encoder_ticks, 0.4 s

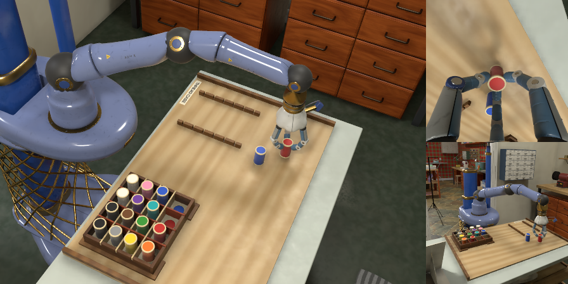R joints -32 67 -46 40 43 80 72, 683 194 72, 6 2 -100, 37 -93 1, 27, tips 0 -22 146, 19 11 145, -18 10 145. Torso joints 467. Base. Camera 849 -806 1172, -25 61 -75, 90 43 6
1688,2812,1520,2508,2536,2958,2865,27,0,-22,146,19,11,145,-18,10,145,467,0,0,2048

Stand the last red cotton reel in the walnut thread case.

1682,2722,1500,2570,2512,2998,2823,12,0,-5,138,-2,-2,133,4,-2,132,467,0,0,2048
